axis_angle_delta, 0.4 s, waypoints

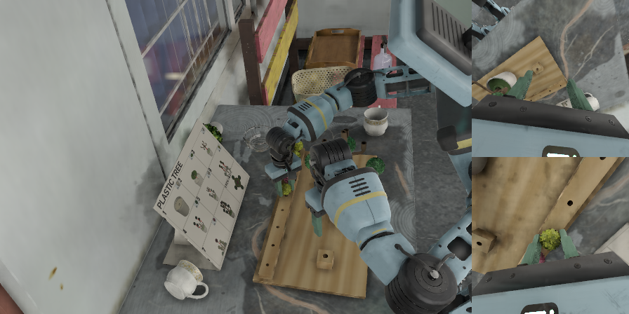R 615 -37 63, 0 0 -100, 71 71 0, 36. L 420 300 301, 1 0 -100, 71 71 1, 68. Base. Camera 315 1057 1164, 30 -71 -63, -95 -27 -14

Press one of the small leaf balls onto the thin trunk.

right position: 0.0 0.0 2.8; gripper: 2.5
